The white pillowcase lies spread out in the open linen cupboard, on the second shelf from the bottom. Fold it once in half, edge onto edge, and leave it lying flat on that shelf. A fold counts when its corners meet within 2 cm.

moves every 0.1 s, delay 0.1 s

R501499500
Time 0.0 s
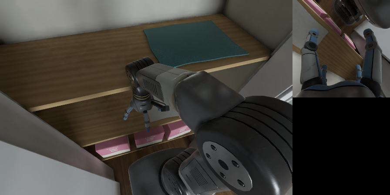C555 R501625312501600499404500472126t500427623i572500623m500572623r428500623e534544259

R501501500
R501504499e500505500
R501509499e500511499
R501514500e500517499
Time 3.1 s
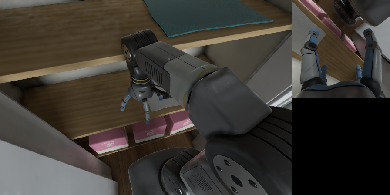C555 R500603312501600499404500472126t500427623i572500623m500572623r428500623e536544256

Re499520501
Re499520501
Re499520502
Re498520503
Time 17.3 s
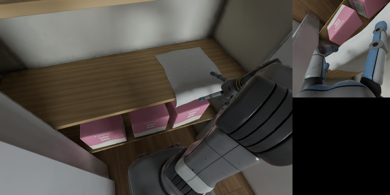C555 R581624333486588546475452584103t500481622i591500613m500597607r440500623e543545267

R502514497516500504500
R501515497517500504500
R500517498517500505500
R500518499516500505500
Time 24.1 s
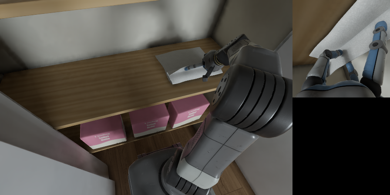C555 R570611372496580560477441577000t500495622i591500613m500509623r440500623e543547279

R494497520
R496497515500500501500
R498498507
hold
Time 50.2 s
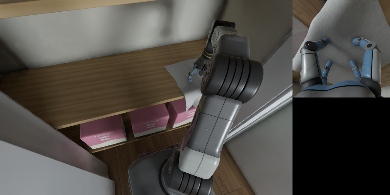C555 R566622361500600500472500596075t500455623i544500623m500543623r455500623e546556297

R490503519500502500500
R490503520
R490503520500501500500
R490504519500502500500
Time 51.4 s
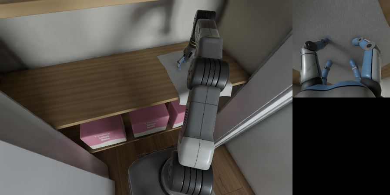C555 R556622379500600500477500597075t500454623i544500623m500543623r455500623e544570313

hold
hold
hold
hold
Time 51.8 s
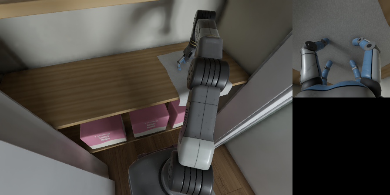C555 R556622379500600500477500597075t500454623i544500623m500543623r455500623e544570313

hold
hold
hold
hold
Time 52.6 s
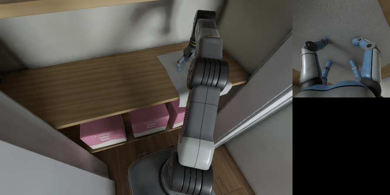C555 R556622379500600500477500597075t500454623i544500623m500543623r455500623e544570313

hold
hold
hold
hold
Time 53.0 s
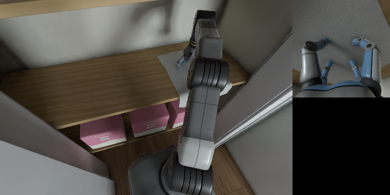C555 R556622379500600500477500597075t500454623i544500623m500543623r455500623e544570313

hold
hold
hold
hold
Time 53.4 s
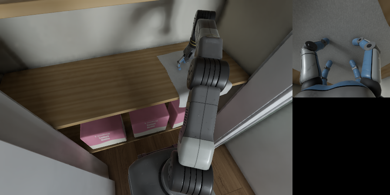C555 R556622379500600500477500597075t500454623i544500623m500543623r455500623e544570313

R498504504500501500500
R496504506500502500500
R497504505500502500500
R499502502
R501495497
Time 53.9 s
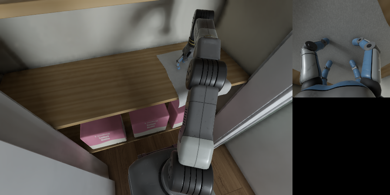C555 R555622380500600500479500598075t500454623i543500623m500543623r455500623e544572314

R504487490
R508484475
R513488461
R518493454501499500500
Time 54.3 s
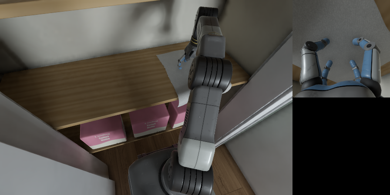C555 R558618372500600500479500598076t500455623i544500623m500544623r455500623e544561303

R523496452502498500500
R528498453502498500500
R531499455502497501500
R530499460503497501500
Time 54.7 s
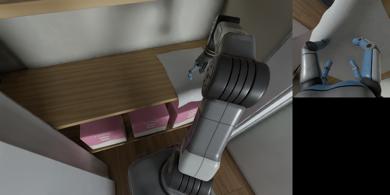C555 R569617352499600503477496597076t500455623i544500623m500544623r455500623e545550286

R528499467503497500500
R523499475502497500500
R516499483501498500500
R509499491
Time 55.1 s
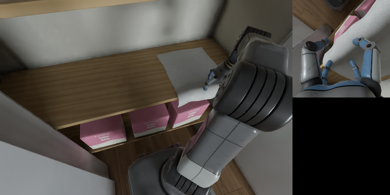C555 R580617339497600508472492596076t500455623i544500623m500544623r455500623e546547278

hold
R500499500500500500500
R500499500
hold
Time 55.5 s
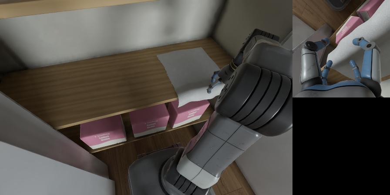C555 R581617338498600508472491596076t500455623i545500623m500544623r455500623e546547278

Rt500510500i510500500m500510500r489500500
Rt500523500i511500501m500512501r487500500
Rt500523500i520500497m500521497r487500500
Ri521500496m500521496
Ri520500495m500521494
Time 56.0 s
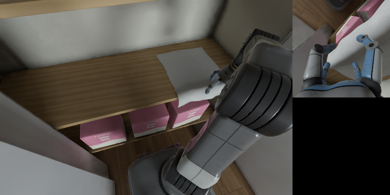C555 R581617338498600508472491596072t500478624i562500622m500563622r442500623e546547278

Ri514500496m500520492
Rt500501500i511500497m500517493
Ri508500497m500513494
Ri507500498m500509496
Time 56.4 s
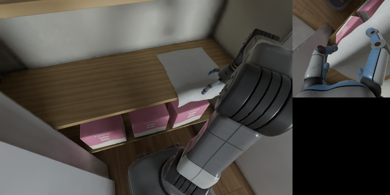C555 R581617338498600508472491596092t500480623i579500618m500585614r441500623e546547278

Ri507500498m500508496
Ri506500498m500507497
Ri506500497m500506496
Ri506500497m500506496
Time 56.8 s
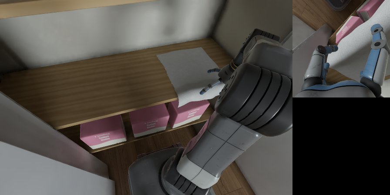C555 R581617338498600508472491596100t500480623i586500615m500593610r441500623e546547278

R500500499i505500497
R501501497504500501500
R501503494508500502500t500501499m500501499
R501505492511500503500
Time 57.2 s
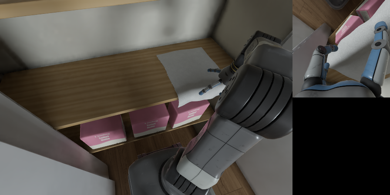C555 R581618337495599516472483594103t500480623i590500613m500597607r441500623e545546275

R501507491514500504500t500501499
R501509490516500505500
R501511491517500505500t500501500
R501512493517500505500
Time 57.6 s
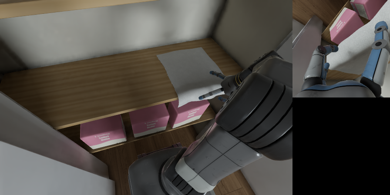C555 R581622334489592537474461588102t500481622i591500613m500597608r441500623e543545268

R501513494516500505500
R501514496516500505500
R501515498517500504500
R500517499517500504500
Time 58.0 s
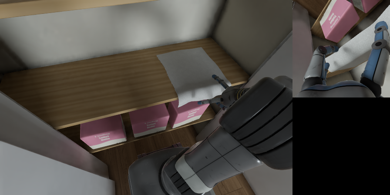C555 R581628333482578559478438575101t500482623i591500613m500597608r441500623e546545267

R500518499516500505500
R500520500517500505500
R500521502517500505500
R498524507517499505500
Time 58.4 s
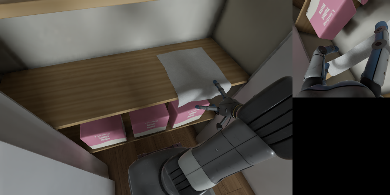C555 R581636334477559578484419556101t500482623i591500613m500597608r441500623e558549271

R495526514516500504500
R493518523512503501500
R491506529508504499500
R491501525504505499500
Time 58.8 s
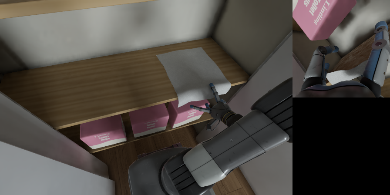C555 R578644344478542588488409540101t500482623i591500613m500597608r441500623e569557280

R493498518502505498500
R496493509
R498488504
R500484500
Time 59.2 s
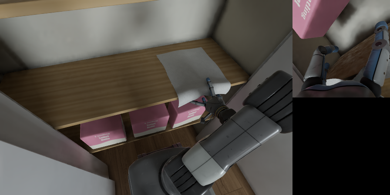C555 R576640349483541590488409539101t500482623i591500613m500597608r441500623e565555281

R501483495
R503487489
R505492486
R505492486
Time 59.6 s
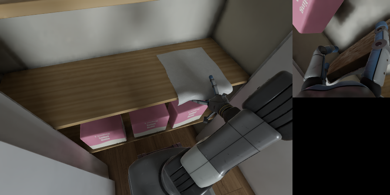C555 R578636345483541590488409539101t500482623i591500613m500597608r441500623e562552277

R503489489
R502485493
R501482498499500500500
R501481500498501499500
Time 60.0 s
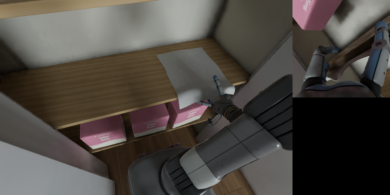C555 R579630342482542589488409540101t500482623i591500613m500597608r441500623e557549272

R500481500497500499500
R500481501496500499500
R500481503495500499500
R499483505494500498500
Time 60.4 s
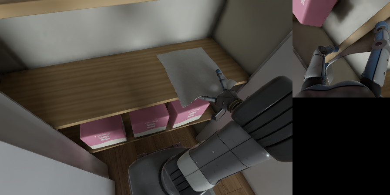C555 R578622342483548586487412546101t500482623i591500613m500597608r441500623e548546268

R499486506494500498500
R499492504496500499500
hold
hold
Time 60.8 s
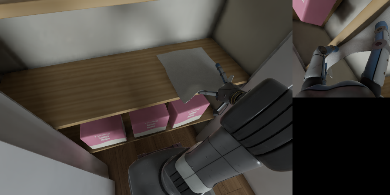C555 R578619344484553583485415551101t500482623i591500613m500597608r441500623e544545266

hold
hold
hold
hold
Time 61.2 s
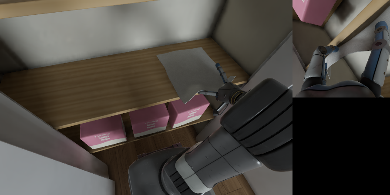C555 R578619344484553583485415551101t500482623i591500613m500597608r441500623e545545266

Rt500512500m500493506
Rt500516498m500484512
Rm500481512
Rm500480511
Rm500479509
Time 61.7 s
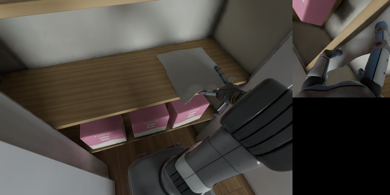C555 R578619344484553583485415551066t500497621i591500613m500577621r441500623e545545266

Rm500479507
Rm500478506
Rm500478504
Rm500478502
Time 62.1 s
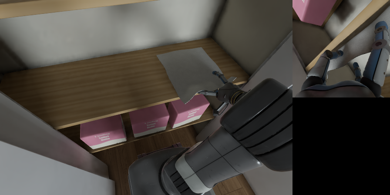C555 R578619344484553583485415551044t500498621i591500613m500555627r441500623e545545266

Rm500478500
Rm500478498
Rm500479497
Rm500481496
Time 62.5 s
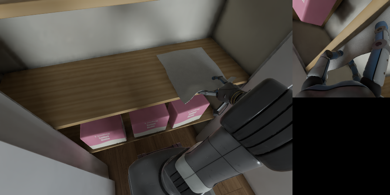C555 R578619344484553583485415551018t500498621i591500613m500529627r441500623e545545266

Rm500483496
Rm500484495
Rm500485495
Rm500486495
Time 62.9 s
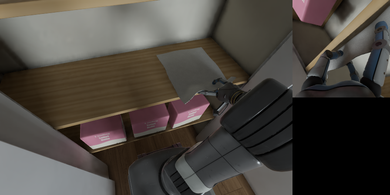C555 R578619344484553583485415551001t500497621i591500613m500512622r441500623e545545266

Rm500487495
R500499500
R499497503496500498500
R498494506491501497500
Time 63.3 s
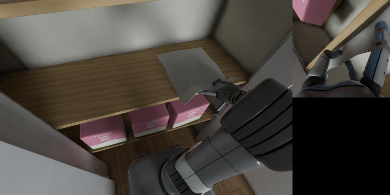C555 R578618345485557581484418555001t500495622i591500613m500509623r441500623e544545266

R497491510488502496500m500490494
R496489514486502495500
R495488519487502494500
R494488524489503494500
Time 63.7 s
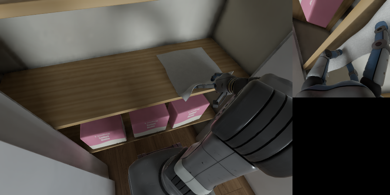C555 R576615351493573568479432571001t500494622i591500613m500509623r441500623e540544266

R494490525492503495500
R493492525495502497500
R493494525497500499500
R493495525498499500500
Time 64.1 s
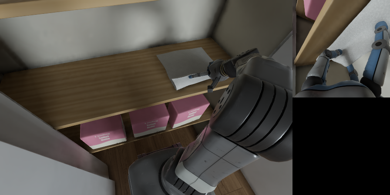C555 R573612362498579562478439576001t500494622i591500613m500509622r441500623e541545271

R493496524499499501500
R493496524499499501500
R493496525499499501500
R494496524
